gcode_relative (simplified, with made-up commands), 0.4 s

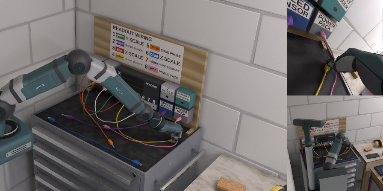R 650 -409 11, 21 -6 -98, 73 -66 20, 0, tips 51 57 111, 21 43 118, 5 40 64. Base. Camera -689 -1315 1118, 68 56 -48, 66 -75 6

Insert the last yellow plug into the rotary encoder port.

G91 G1 X4.7 Y7.1 Z-1.9 A8.3 B-3.1 C-8.1 S0.0
M100 (thumb) -0.9 0.1 0.0
